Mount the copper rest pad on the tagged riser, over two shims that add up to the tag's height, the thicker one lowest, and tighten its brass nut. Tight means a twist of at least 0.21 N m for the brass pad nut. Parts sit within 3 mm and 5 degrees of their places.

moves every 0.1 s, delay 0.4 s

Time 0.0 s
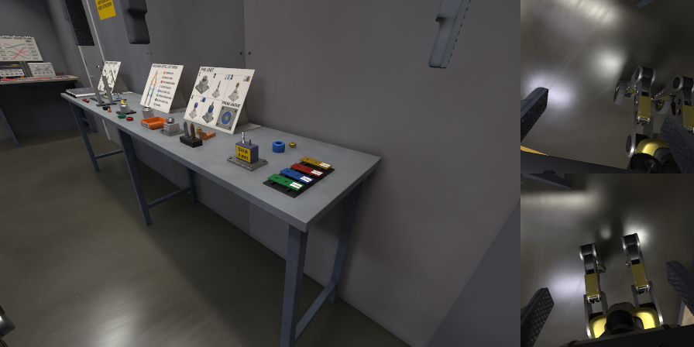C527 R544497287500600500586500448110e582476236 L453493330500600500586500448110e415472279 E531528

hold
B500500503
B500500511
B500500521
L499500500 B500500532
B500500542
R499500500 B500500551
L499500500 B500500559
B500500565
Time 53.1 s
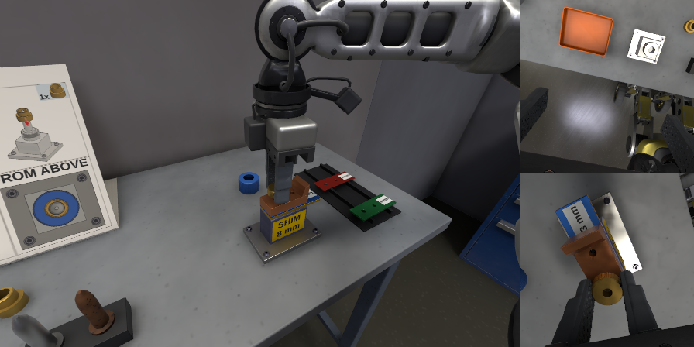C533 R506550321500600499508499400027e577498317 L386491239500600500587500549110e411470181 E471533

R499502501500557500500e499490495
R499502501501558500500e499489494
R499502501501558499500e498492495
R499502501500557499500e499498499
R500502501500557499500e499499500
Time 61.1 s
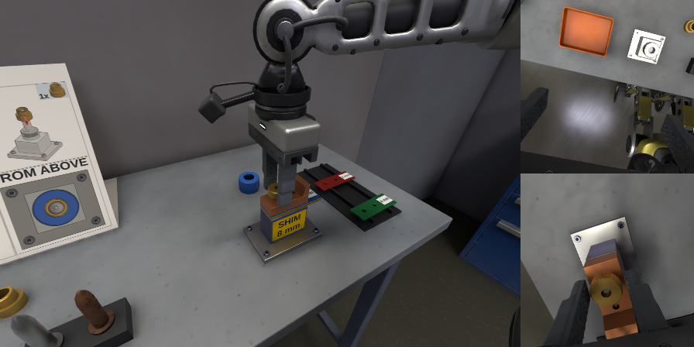C533 R505551321500600500454500589036e577490312 L386491239500600500587500549110e411470181 E471533

R500500500499442500500e500508505
R500500500500442500500e501509505
R500500500500442501500e500509504
R500500500500442500500e500509504
R500500500500442500500e500508505
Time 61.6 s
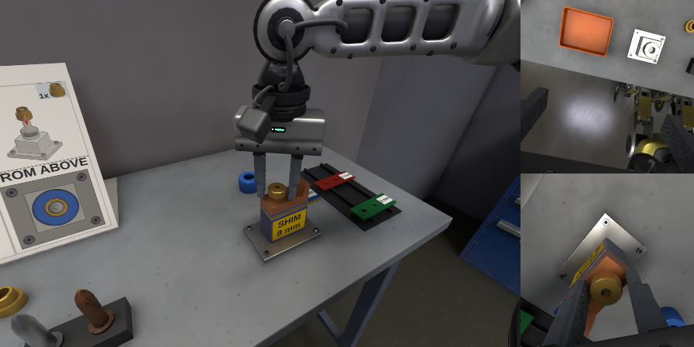C533 R505551321501600499400500492036e577497316 L386491239500600500587500549110e411470181 E471533

R500500500500442500500e500507504
R500500500499442501500e500507504
R500500500499442501500e500508504
R500500500500442500500e499508503
R499501500500442500500e498507503
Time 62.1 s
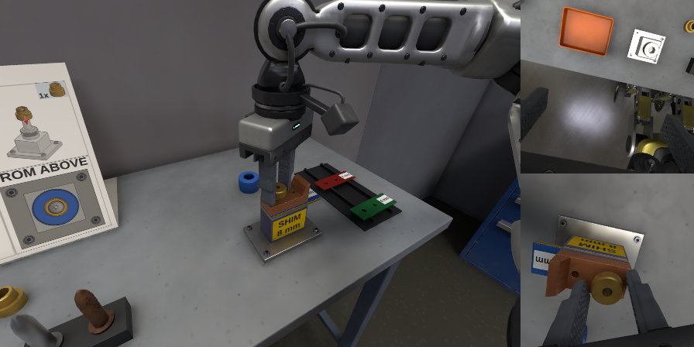C533 R505551321501600500461500408036e577501318 L386491239500600500587500549110e411470181 E471533

R499500500500442500500e498507503
R500499500500442500500e499507503
R500500499499442500500e500507503
R500500500499442500500e500506503
R500500500500442501500e500506503
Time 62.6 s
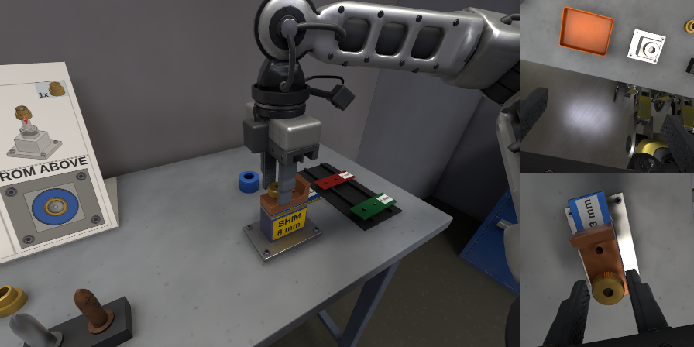C533 R505550321501600500564499423036e576505320 L386490239500600500587500549110e411470181 E471533

R500500500500442501500e500507503
R500501500500442500500e499507503
R500501501500442500500e498506503
R500499501500446500500e498505502
R500499500500467500500
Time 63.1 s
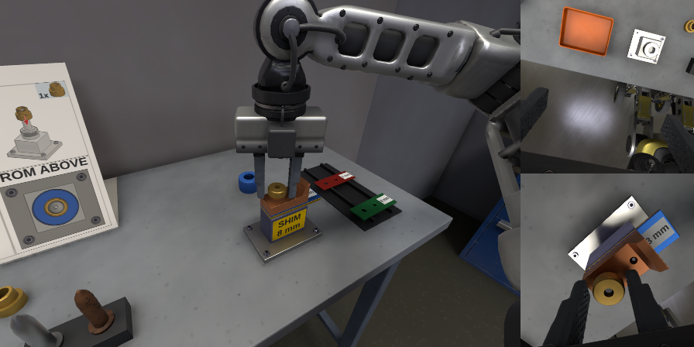C533 R505551321500600500597500522036e576509322 L386491239500600500587500549110e411470181 E471533

R500500500500488500500
R500500500
hold
R500500500500501500464
R500500500500505500500
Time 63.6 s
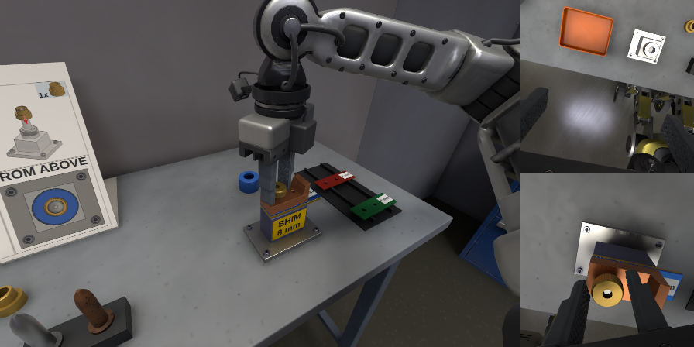C533 R505550321500600500557500582036e576511323 L386490239500600500587500549110e411470181 E471533

R500500500500513500500
R500500500500531500500
R500500500500548499500
R500500500500556499500e501492497
R500500499500558500500e502490496
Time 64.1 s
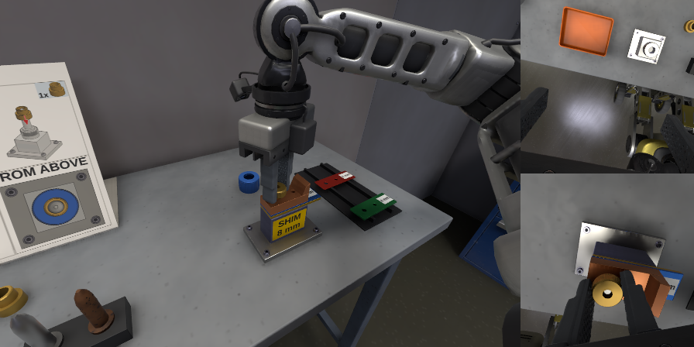C533 R505550321500600500564500577026e576511323 L386490239500600500587500549110e411470181 E471533

R499500499500558500500e501492497
R499500499500557500500e500493498
R499500499500557499500e500493498
R499500500500558499500e500493497
R498500500500558499500e499493497
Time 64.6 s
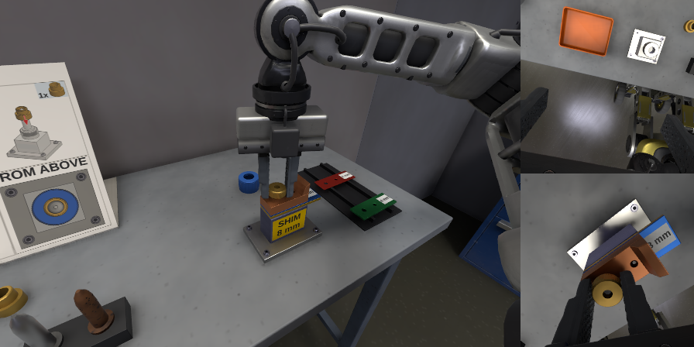C533 R505551321500600499599500487026e576508321 L386490239500600500587500549110e411470181 E471533

R498500500500557500500e499493497
R498500500500557500500e500492497
R498500500500558500500e500492497
R498500500501558500500e499492497
R498500501501558500500e499492497
